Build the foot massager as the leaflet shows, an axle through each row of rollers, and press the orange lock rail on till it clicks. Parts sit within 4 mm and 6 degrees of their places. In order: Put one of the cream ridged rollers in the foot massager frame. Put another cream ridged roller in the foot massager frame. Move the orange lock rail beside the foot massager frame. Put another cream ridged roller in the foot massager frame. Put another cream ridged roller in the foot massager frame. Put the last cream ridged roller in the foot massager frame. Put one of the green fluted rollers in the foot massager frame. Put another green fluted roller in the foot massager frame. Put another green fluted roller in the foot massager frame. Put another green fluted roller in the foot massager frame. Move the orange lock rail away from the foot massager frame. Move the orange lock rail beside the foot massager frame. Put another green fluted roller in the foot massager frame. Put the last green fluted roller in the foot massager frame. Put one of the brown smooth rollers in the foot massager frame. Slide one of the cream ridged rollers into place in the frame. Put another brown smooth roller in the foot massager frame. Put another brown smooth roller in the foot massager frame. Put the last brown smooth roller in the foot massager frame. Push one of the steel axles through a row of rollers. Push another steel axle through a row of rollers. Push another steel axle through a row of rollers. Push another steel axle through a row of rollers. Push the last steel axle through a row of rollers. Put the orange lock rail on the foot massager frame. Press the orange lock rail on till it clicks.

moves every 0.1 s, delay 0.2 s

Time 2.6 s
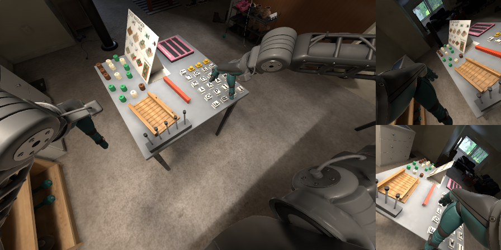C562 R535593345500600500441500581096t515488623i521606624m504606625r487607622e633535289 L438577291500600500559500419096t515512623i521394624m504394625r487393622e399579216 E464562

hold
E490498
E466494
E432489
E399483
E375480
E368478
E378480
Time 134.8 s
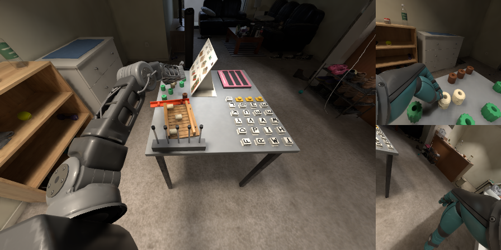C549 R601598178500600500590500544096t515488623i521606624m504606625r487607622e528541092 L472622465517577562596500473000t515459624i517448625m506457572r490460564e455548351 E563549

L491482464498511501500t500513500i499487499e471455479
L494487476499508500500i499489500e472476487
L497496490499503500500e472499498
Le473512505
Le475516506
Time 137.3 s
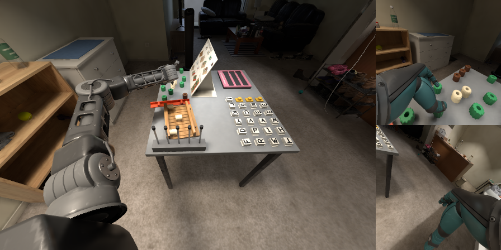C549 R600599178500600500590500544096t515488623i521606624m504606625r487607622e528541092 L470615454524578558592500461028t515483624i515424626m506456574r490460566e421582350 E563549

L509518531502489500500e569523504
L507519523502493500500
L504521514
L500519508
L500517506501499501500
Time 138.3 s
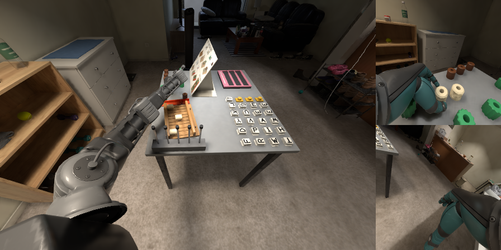C549 R601599178500600500590500544096t515488623i521606624m504606625r487607622e528540092 L474631471514577563597500477028t515483624i515423626m506456574r490460566e455593351 E563549

hold
Lt500495500i500506500
hold
Lt500495500i500506500
Lt500496500i500506500
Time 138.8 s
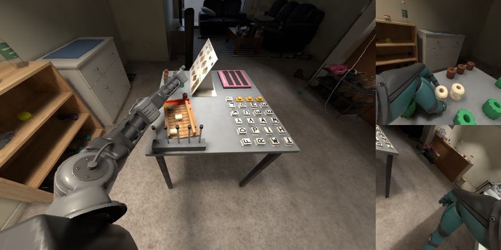C549 R601599178500600500590500544096t515488623i521606624m504606625r487607622e528540092 L474631471514576563597500477025t515481624i515426626m506456574r490460566e455593351 E563549

Lt500496500i500506500
Lt500499500i500501500
Lt501496499i501505498
Lt501490498i501511497m500500497r500500497
Lt501486497i502515496
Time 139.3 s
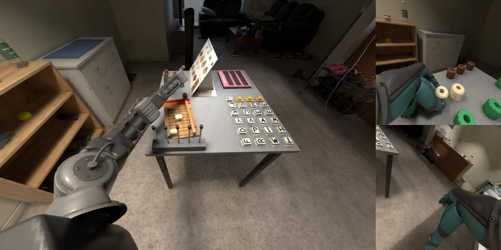C549 R601599178500600500590500544096t515488623i521606624m504606625r487607622e528540092 L474631471514576563597500477019t515478624i515431626m506456574r490460566e455593351 E563549

Lt501486497m500500497r500500497
Lt501485497m500500497r500500497
Lm500500497
Lm500500497r500500497
Lm500500497r500499497
hold
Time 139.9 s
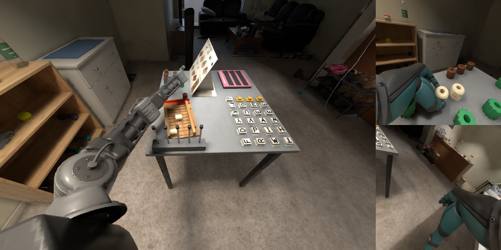C549 R601599178500600500590500544096t515488623i521606624m504606625r487607622e528540092 L474631471514576563597500477017t515477624i516433625m506456569r490460561e455593351 E563549

L500498500m500500497r500499497
L500491498
L499482497m500500497r500499498
L499473496
L500468494499501501500
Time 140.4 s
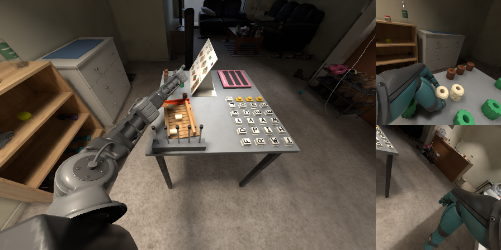C549 R601599178500600500590500544096t515488623i521606624m504606625r487607622e528540092 L474629470514576563597500477017t515477624i516433625m506456565r490458557e455593351 E563549

L502465489497503502500m500499499r500499499
L504468485495505505500
L506479483492508508500
L507490482490510510500
L509496482489511510500
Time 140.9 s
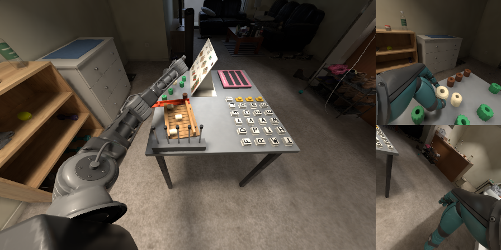C549 R600599178500600500590500544096t515488623i521606624m504606625r487607622e528540092 L475613464513581557595505471018t515477624i516433625m506455563r490457555e446591352 E563549

L509498483490511511500
L510498483489511511500
L510497482489511511500
L510496482489510511500
L509497482490510511500
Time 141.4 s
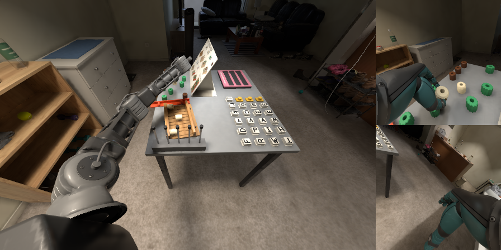C549 R601599178500600500590500544096t515488623i521606624m504606625r487607622e528540092 L479612455506591541587515453018t515477624i516433625m506455563r490457555e443590353 E563549

L509497482490511510500e497495502
L509498482489511510500e498495501
L510498483489511511500e502496501
L511499483489511511500
L511499482489510511500
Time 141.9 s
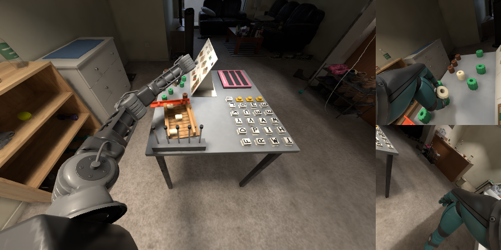C549 R600599178500600500590500544096t515488623i521606624m504606625r487607622e528540092 L483610444492597522571521433018t515477624i516433625m506455563r490457555e442588353 E563549

L511498482489510510500
L511498482490511511500
L510498482490511511500
L509499481489511511500
L509499481489510510500
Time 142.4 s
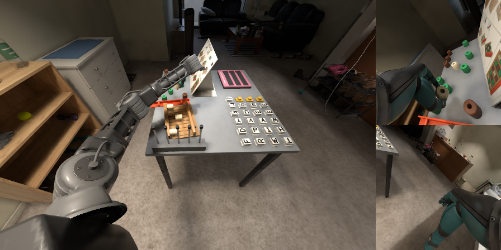C549 R601599178500600500590500544096t515488623i521606624m504606625r487607622e528540092 L488610435478597509554520419018t515477624i516433625m506455563r490457555e444588353 E563549

L509498482489510511500
L510498482489511511500
L511499482489511511500
L511501482490510510500
L510501482490510510500e504494501
